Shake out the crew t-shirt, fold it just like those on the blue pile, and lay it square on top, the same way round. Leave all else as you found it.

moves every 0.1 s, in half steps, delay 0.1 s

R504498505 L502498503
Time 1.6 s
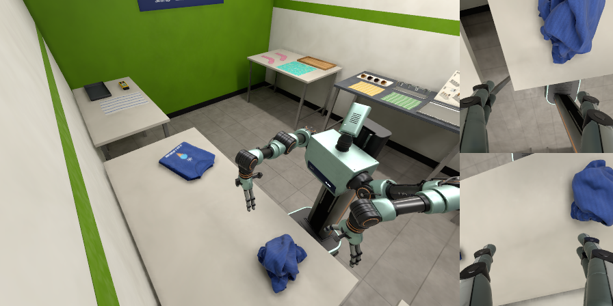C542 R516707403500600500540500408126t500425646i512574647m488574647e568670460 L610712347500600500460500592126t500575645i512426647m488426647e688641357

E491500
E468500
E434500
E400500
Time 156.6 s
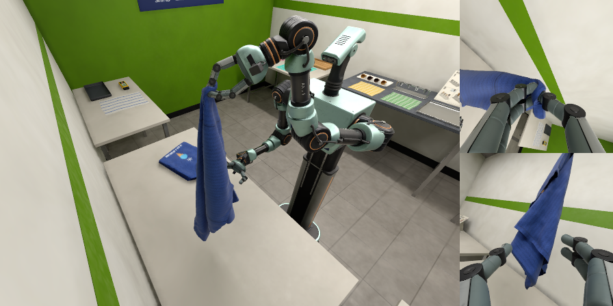C542 R502690419474462411421456542077t500452646i512546647m488547647e582705518 L488560379415550487448417518000t500507646i512494648m488494648e567605391

R502502481493514532500t500498500i500500501m500500499 L502482511
R502502481492512531500t500500499i500500501 L500482510
R502502481492512531500t500499500i500499500m500500499 L499482512
R500504483493512530500t500504500i500496499m500497500 L500482513
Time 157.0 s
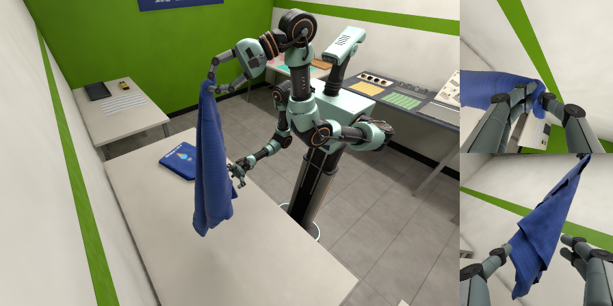C542 R502691415475453415434444550077t500452645i512546647m488546646e581706512 L488557380414550487448416518000t500507646i512494648m488494648e567602392

R500504483494512531500t500502500i500499499m500499500 L500484513
R500504483493512532500t500506500i500498500m500495501
R500502483493514532500t500501500i500500501m500499500 L503494502
R500502480493514532500
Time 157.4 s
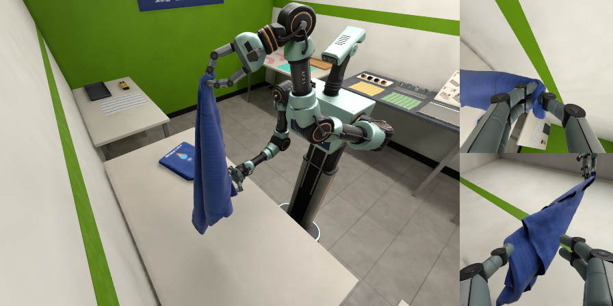C542 R502692411480443421455433560070t500456646i512544647m488543646e576706505 L487555382415550487448416518000t500507646i512494648m488494648e568599393

R500502480494512531500t500501500i500499500m500499500
R500502483493512530500t500501500m500500501
R500502483492512531500t500501500i500500499m500499500
R500502483493512532500t500504500i500498500m500496500
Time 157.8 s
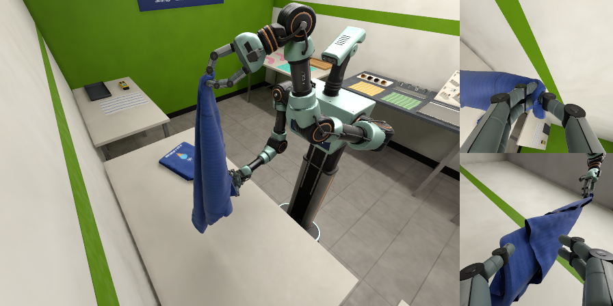C542 R502692408485436425474429566069t500456646i512543647m488543647e571706500 L487555382414550487448416518000t500507646i512494648m488494648e568599393

R500502483494512531500t500501500i500499500m500500499
R500502483494512531500t500504500i500496500m500497500
R500502483492512531500t500501500i500499500m500499500
R499502482493512532500t500504500i500497500m500496500
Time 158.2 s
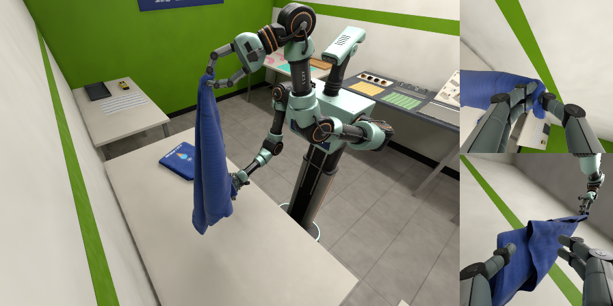C542 R501693404494430429496429570064t500459646i512541647m488541646e563704494 L487555382414550487448416518000t500507646i512494648m488494648e568599393

R500500480494512528500t500499500i500499500m500500501
R499492464496508519500t500499500
R500482447m500501500
R497476438
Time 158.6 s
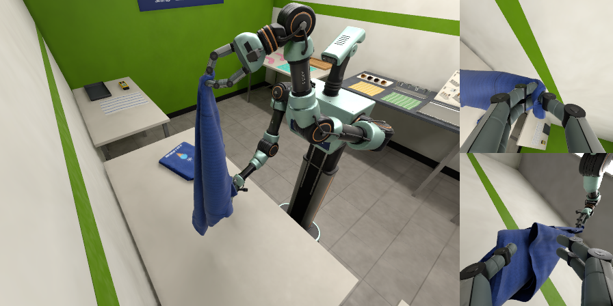C542 R501692397501426432512433573063t500459646i512540647m488540647e554700485 L487555382414550487448416518000t500507646i512494648m488494648e568599393

R496478442
R499484462
hold
hold
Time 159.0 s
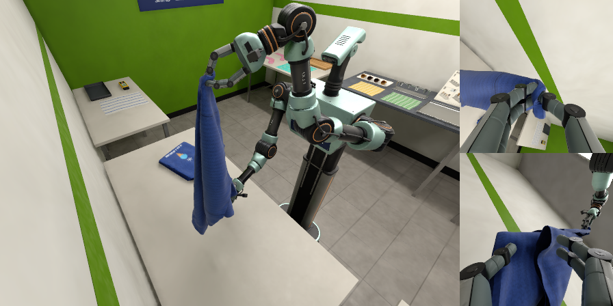C542 R500689388501427432512433573063t500459646i512540647m488540647e550697479 L487555381414550487448416518000t500507646i512494648m488494648e568599393

R502496504
hold
hold
hold
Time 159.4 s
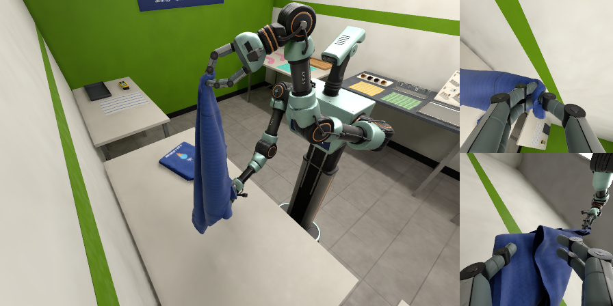C542 R500689388501427432512432573063t500459646i512540647m488540647e551697479 L487555382414550487448416518000t500507646i512494648m488494648e568599393

hold
hold
hold
hold
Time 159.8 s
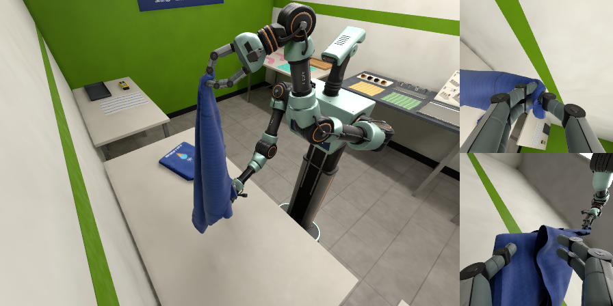C542 R500689388501427432512432573063t500459646i512540647m488540647e551697479 L487555382414550487448416518000t500507646i512494648m488494648e568599393

hold
hold
hold
hold
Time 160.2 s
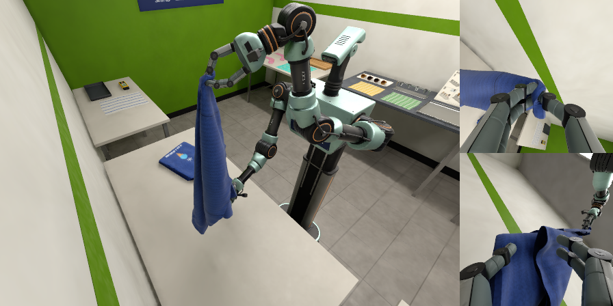C542 R500689388501427432512432573063t500459646i512540647m488540647e551697479 L487555382414550487448416518000t500507646i512494648m488494648e568599393

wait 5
R503494500500498500500 L503504502
R504490498500496500500 L502512504
R502488497500494500500 L501518506
R502486497500494500500 L501518506
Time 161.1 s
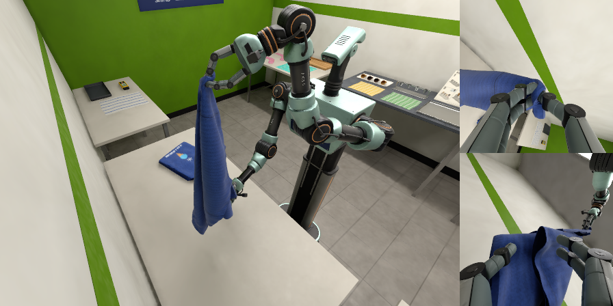C542 R500688388502427432510432573063t500459646i512540647m488540646e550697478 L487557382414550487448416518000t500507646i512494648m488494648e567601394

R502486497500494500500 L502518504
R502488497500494500500 L502516504
R502488497502494501500 L504516505t500468479
R502488497502494501500 L504516505
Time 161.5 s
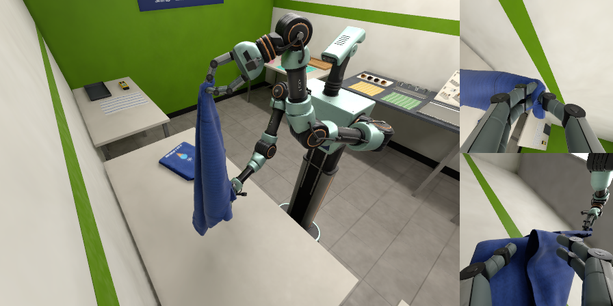C542 R500687387504427432508432573063t500459646i512540647m488540646e549696478 L487561382414550487448416518000t500507646i512494648m488494648e566605394

R502486497500494500500 L502518504
R502488497499494502500 L500516503
hold
L503502502
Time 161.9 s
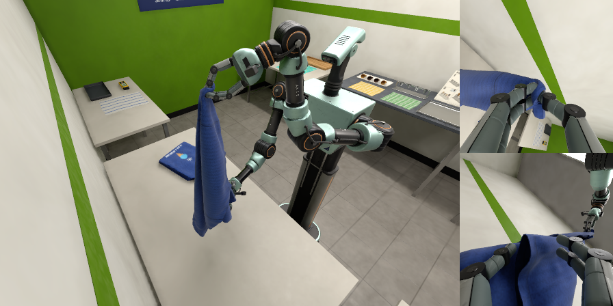C542 R500684386508427432505432573063t500459646i512540647m488540646e548695477 L486565383414550487448416518000t500507646i512494648m488494648e564610395

hold
hold
hold
hold
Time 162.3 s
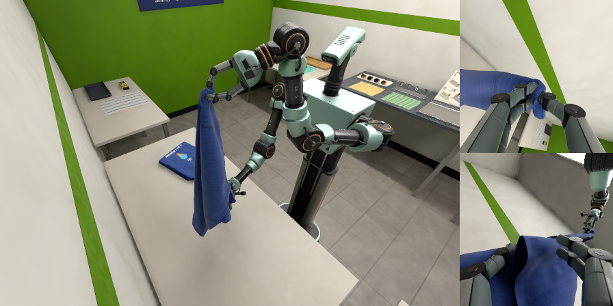C542 R500684386508427432505432573063t500459646i512540647m488540646e548695477 L486565383414550487448416518000t500507646i512494648m488494648e564610395

L502498504
hold
hold
hold
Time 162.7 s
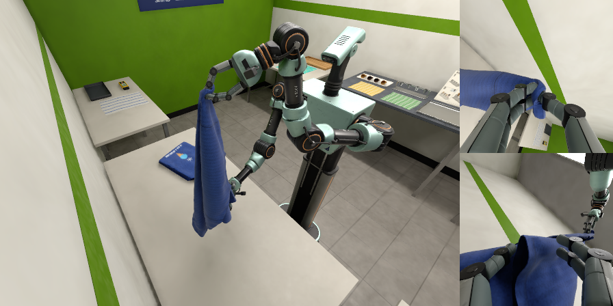C542 R500684386508427432505432573063t500459646i512540647m488540646e548695477 L486565383414550487448416518000t500507646i512494648m488494648e564610395

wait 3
Rt500503500i500497500m500497500
Rt500505500i500495500m500495500
Ri500495500
Rt500505500i500495500m500495500
